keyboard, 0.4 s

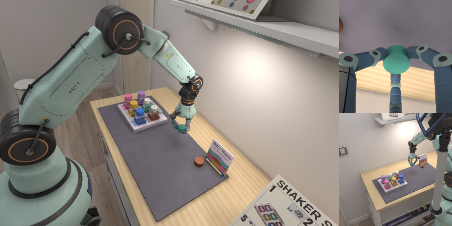R 123 574 656, 1 100 0, -29 1 96, 36, tips 0 -23 146, 23 13 146, -25 15 146. Base. Camera 685, 6 60 80, 99 -10 0

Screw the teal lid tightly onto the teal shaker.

> a48 r13 w59 q34 x15
